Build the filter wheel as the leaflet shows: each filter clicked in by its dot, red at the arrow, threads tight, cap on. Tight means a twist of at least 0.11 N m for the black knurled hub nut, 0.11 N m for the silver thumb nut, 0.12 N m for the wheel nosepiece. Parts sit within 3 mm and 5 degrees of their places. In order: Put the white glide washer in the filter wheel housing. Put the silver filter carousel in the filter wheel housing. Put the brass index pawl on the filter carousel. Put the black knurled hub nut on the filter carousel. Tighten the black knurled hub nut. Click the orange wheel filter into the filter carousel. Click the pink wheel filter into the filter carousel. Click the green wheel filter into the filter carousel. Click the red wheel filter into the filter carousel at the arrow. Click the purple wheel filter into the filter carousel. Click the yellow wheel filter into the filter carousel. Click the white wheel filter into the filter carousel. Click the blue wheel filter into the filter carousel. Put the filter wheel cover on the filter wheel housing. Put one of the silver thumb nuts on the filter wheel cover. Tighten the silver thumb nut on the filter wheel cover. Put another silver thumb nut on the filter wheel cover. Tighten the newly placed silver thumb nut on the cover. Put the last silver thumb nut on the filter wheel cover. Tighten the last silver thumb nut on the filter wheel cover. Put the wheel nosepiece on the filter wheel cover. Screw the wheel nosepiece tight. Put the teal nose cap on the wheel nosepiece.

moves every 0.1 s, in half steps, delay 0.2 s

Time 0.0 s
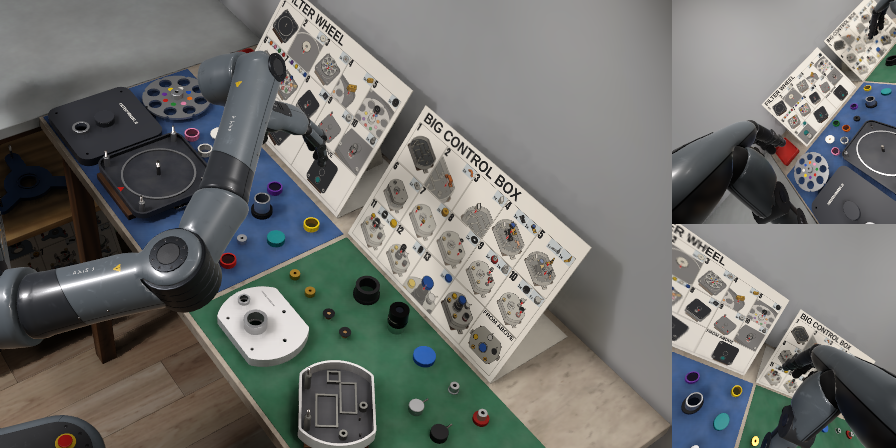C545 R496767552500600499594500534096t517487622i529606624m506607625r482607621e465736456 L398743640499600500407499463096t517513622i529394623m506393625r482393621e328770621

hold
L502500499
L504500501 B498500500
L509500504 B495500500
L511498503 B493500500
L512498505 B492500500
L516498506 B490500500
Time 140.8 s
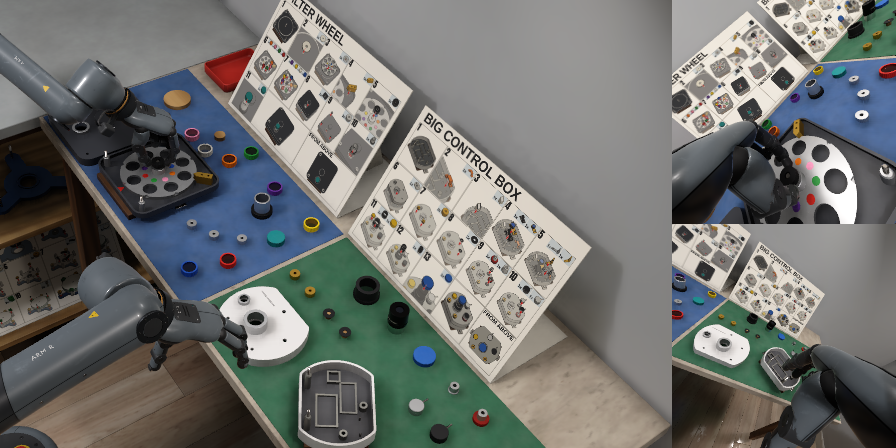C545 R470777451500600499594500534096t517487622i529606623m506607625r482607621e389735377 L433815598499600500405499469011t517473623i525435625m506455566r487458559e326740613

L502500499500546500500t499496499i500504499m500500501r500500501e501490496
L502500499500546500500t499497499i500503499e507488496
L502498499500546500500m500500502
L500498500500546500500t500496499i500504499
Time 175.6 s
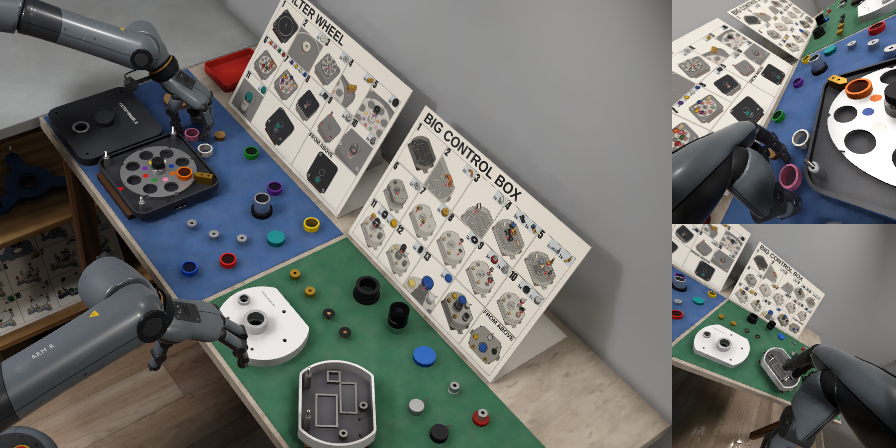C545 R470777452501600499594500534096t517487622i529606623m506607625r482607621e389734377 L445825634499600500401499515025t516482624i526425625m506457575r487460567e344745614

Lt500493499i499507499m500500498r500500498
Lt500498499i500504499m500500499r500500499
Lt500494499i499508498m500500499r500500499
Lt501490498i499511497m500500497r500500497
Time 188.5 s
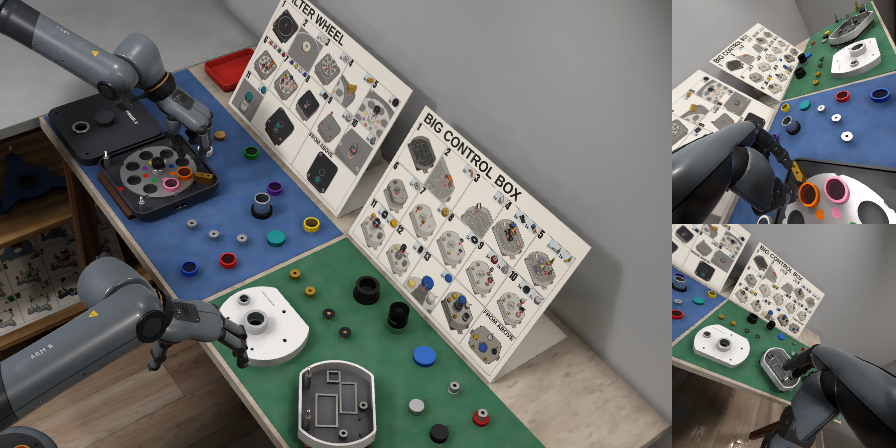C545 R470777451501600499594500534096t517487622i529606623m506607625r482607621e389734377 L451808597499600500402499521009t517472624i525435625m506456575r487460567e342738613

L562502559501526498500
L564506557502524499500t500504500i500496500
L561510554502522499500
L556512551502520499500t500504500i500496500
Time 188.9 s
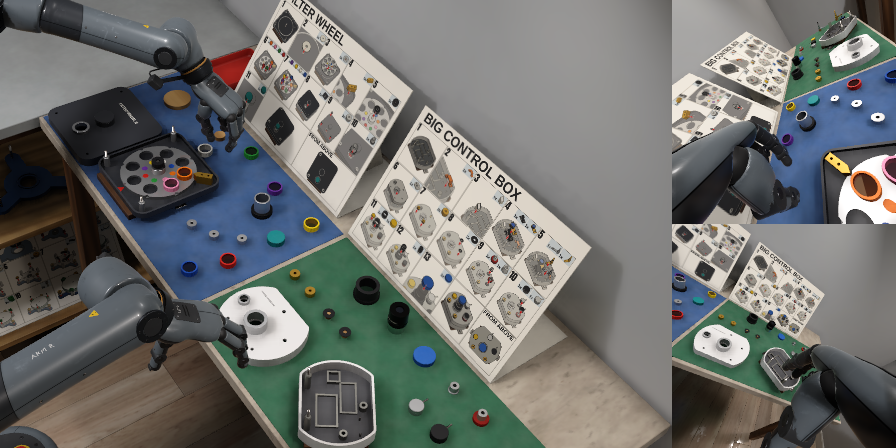C545 R470777451501600499594500534096t517487622i529606623m506607625r482607621e389734377 L465809610499600500408499540016t516476624i526431625m506456575r487460567e358743611

L543520542500516500500
L526532528499510498500t500503500i500498500
L513540517501504498500
L505540511
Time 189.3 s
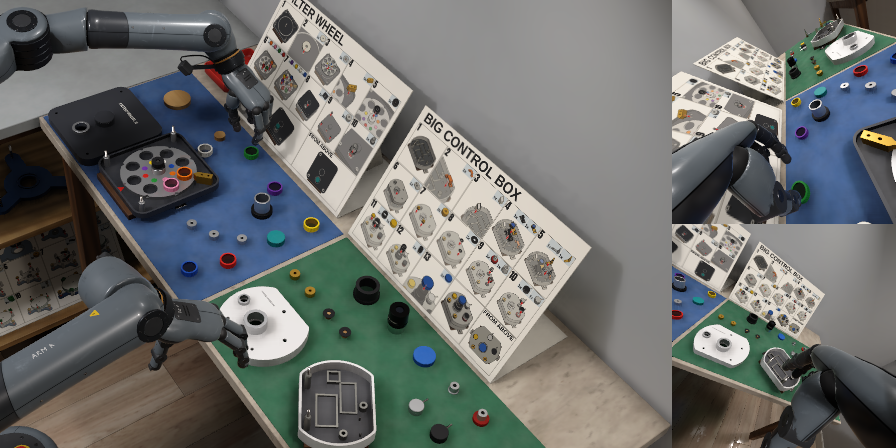C545 R470777452501600499594500534096t517487622i529606623m506607625r482607621e389734377 L477812620499600500416499554022t516480623i526427625m506456575r487460567e378754602

L502534506502500499500
L502528501
L502520499
L500512500
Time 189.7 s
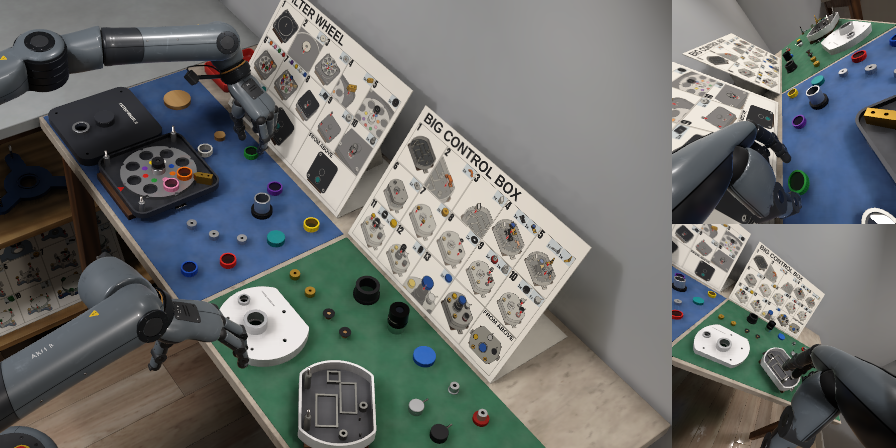C545 R470777452501600499594500534096t517487622i529606623m506607625r482607621e389734377 L479820623500600500417500556024t516482623i526426625m506456575r487460567e384760598

L498508501
hold
hold
hold
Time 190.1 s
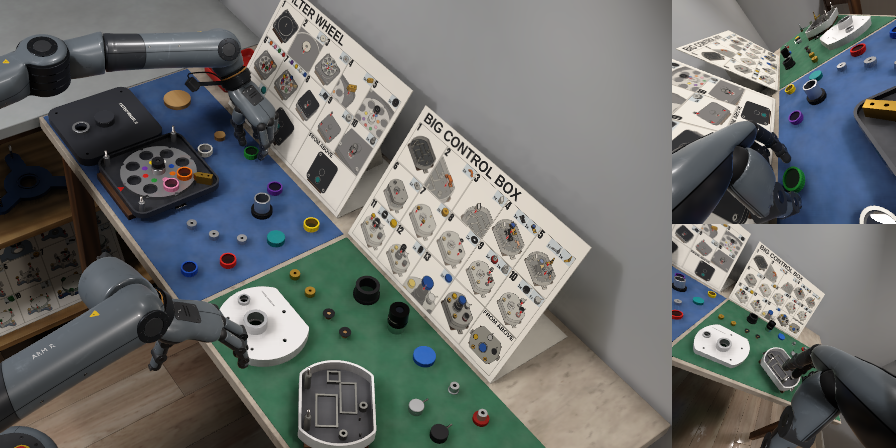C545 R470777452500600499594500534096t517487622i529606623m506607625r482607621e389734377 L479824622500600501417500556024t516482623i526426625m506456575r487460567e384762597

hold
Le500508500
Le497520503
Le493528504
Le493532506
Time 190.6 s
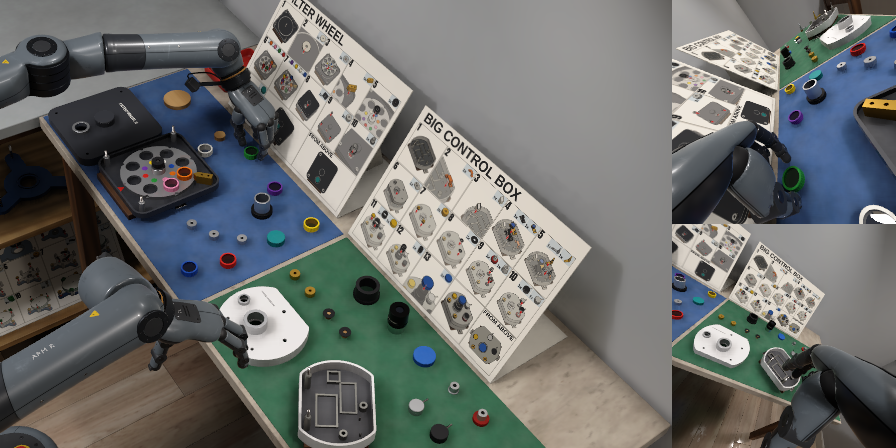C545 R470777452500600499594500534096t517487622i529606623m506607625r482607621e389734377 L479824623500600501417500556024t516482623i526426625m506456575r487460567e384762597

Le491534507
Le491536507
Le491538507
Le491540507
Le491540507
Le498610486
Le502618479
L500498500e504620476
Le514634461
Le517618456
L475512544e517594458
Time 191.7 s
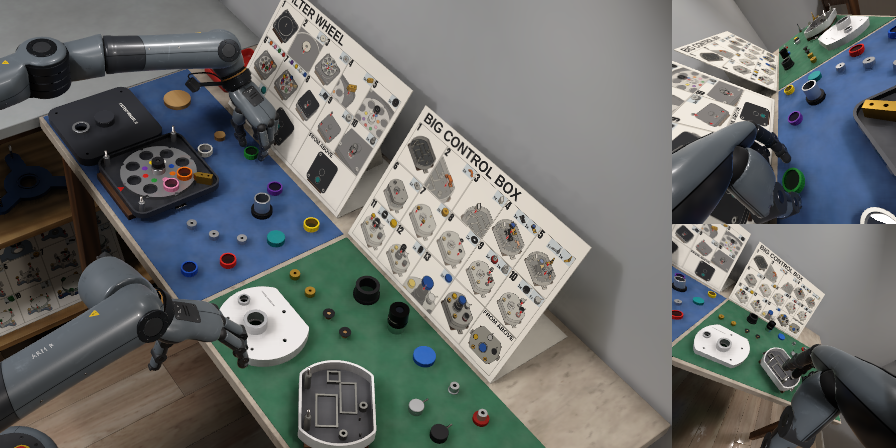C545 R470777452501600499594500534096t517487622i529606623m506607625r482607621e389734377 L480823620500600501419500558024t516482623i526426625m506456575r487460567e385765597

hold
hold
hold
hold
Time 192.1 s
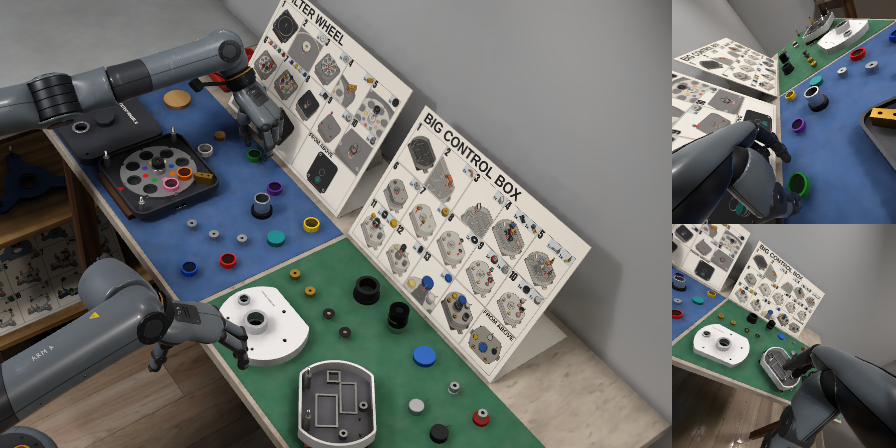C545 R470777451500600499594500534096t517487622i529606623m506607625r482607621e389734377 L480822621501600501418500557025t516482623i526426625m506456575r487460567e388779591

hold
L499502498502500501500
L499506498t501496500i500504500
L499506498t500494500i499506500
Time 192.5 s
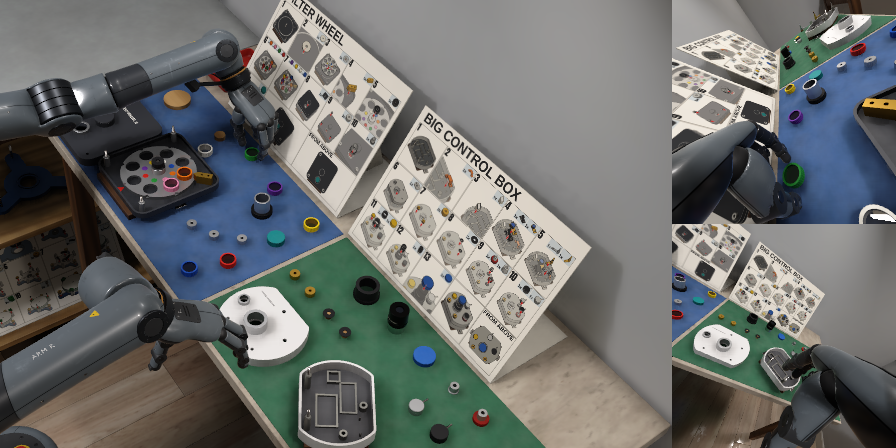C545 R470777451500600499594500534096t517487622i529606623m506607625r482607621e389734377 L479824623500600500417500556025t516482623i526426625m506456575r487460567e388780590

Lt500495500i499506500
Lt500496500i499507500
Lt500496500
Lt501499500i500503499
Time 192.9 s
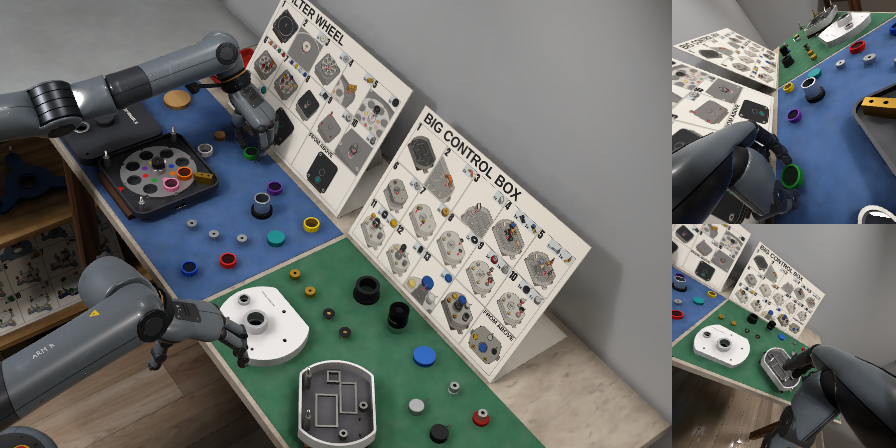C545 R470777452500600499594500534096t517487622i529606623m506607625r482607621e389734377 L479824622499600501417499556017t517477623i526431625m506456575r487460567e388781590

Lt501494499i500507498m500500498r500500498
Lt501490497i499511496m500500497r500500497
Lt501488497i499512496m500500497r500500497
Lt502487497i499512496m500500497r500500497
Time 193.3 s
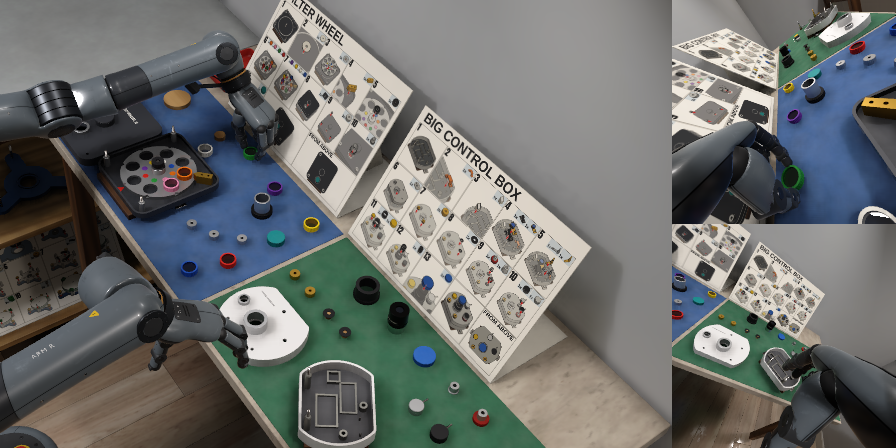C545 R470777452501600499594500534096t517487622i529606623m506607625r482607621e389734377 L479824622499600501417499556015t517477624i525434625m506456575r487460566e388781590

Li499511497m500500497r500500497
Lm500500497r500500497
Lm500500497r500500497
hold
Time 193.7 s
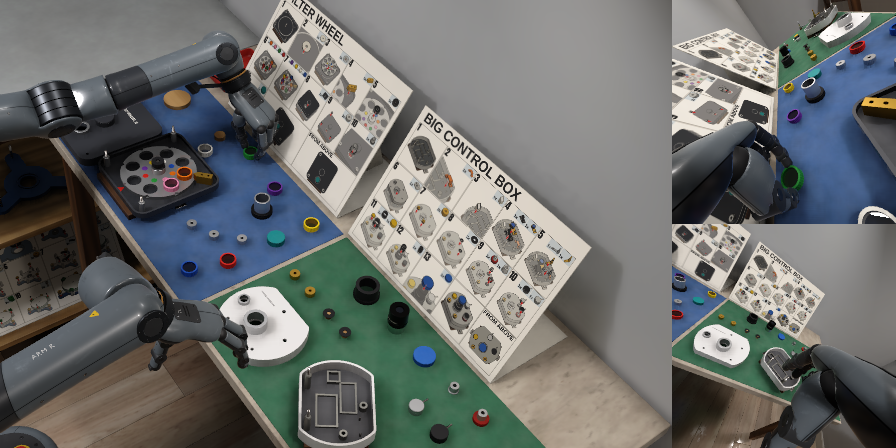C545 R470777452500600499594500534096t517487622i529606623m506607625r482607621e389734377 L479824622499600501417499556014t515476623i525435625m506456570r487460562e388781590

L500494500i499512497m500500497r500499497
L501486502
L501474502m500500497
L501464502m500499498r500499499
